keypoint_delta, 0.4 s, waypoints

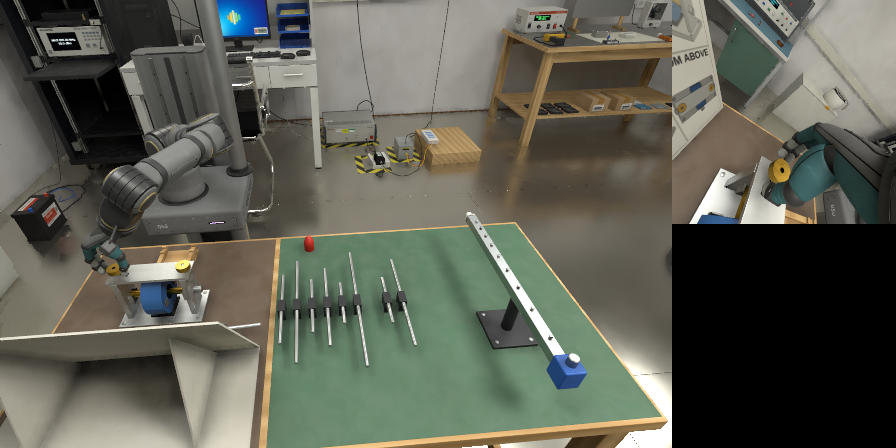R -450 503 539, 0 100 0, -97 0 23, 35, tips 12 15 104, 17 63 105, 4 64 105. Base. Camera 637, -1 60 80, 100 2 0

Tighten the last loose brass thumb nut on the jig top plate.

R502499501496500546502499456t500500500i500500500m500501500 B500500500
